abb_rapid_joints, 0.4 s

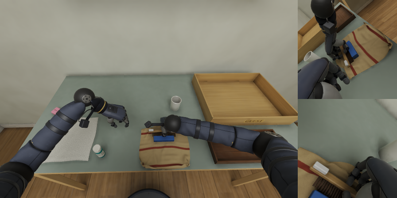R joints 46 32 -82 104 24 -75 76, 464 -81 9, -17 0 -99, 98 2 -17, 3, tips 18 34 106, 19 59 108, 6 45 64, -10 41 58, -22 41 52. L joints 26 36 -31 106 -105 84 130, 443 138 117, 0 -2 -100, -2 100 -2, 22, tips 15 -21 125, 15 -73 126, 7 -44 74, -10 -40 66, -21 -39 60. Torso joints 805. Base. Head 0 49. Camera 128 0 674, 66 0 -75, 0 -100 0
T_ROB_R: MoveAbsJ [46.5,32.2,-82.1,103.9,24.4,-75.0,75.6], vmax, fine, tool0;
T_ROB_R: g_MoveTo 3.1;
T_ROB_R: Set_thumb [17.8,33.7,105.9];
T_ROB_R: Set_index [18.7,58.8,107.8];
T_ROB_R: Set_middle [6.4,44.8,64.4];
T_ROB_R: Set_ring [-9.7,41.4,57.8];
T_ROB_R: Set_little [-21.7,41.1,52.4];
T_ROB_L: MoveAbsJ [26.2,36.0,-30.6,106.2,-105.0,83.7,130.5], vmax, fine, tool0;
T_ROB_L: g_MoveTo 21.8;
T_ROB_L: Set_thumb [15.4,-21.3,124.5];
T_ROB_L: Set_index [15.0,-72.6,125.6];
T_ROB_L: Set_middle [6.7,-43.7,73.9];
T_ROB_L: Set_ring [-9.8,-40.3,66.4];
T_ROB_L: Set_little [-21.0,-38.7,60.0];
Set_torso [805.3];
Set_base [0.0,0.0,0.0];
Set_head [0.0,48.7];

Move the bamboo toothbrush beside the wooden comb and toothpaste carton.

T_ROB_R: MoveAbsJ [45.8,32.4,-82.3,103.7,23.6,-74.4,75.8], vmax, fine, tool0;
T_ROB_R: g_MoveTo 0.6;
T_ROB_R: Set_thumb [18.1,36.3,104.4];
T_ROB_R: Set_index [19.0,55.6,106.1];
T_ROB_R: Set_middle [6.4,44.9,64.4];
T_ROB_R: Set_ring [-9.7,41.5,57.6];
T_ROB_R: Set_little [-21.4,41.1,52.3];
T_ROB_L: MoveAbsJ [26.3,35.9,-30.7,106.1,-105.0,83.7,130.5], vmax, fine, tool0;
T_ROB_L: g_MoveTo 21.9;
T_ROB_L: Set_thumb [15.4,-21.7,124.8];
T_ROB_L: Set_index [14.9,-72.8,125.6];
T_ROB_L: Set_middle [6.7,-43.7,73.2];
T_ROB_L: Set_ring [-9.9,-40.2,65.5];
T_ROB_L: Set_little [-20.7,-38.6,60.0];
